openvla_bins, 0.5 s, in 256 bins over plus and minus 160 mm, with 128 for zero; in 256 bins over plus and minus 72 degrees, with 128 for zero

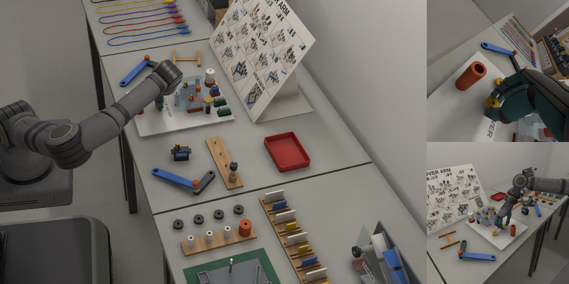R -157 -111 1665, -4 71 71, -19 -70 69, 18, tips 13 23 105, 18 54 105, 3 53 105. Camera 1134, 4 -71 -71

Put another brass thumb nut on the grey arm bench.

128 134 133 128 128 128 12 128 128 128 128 128 128 128 128 128
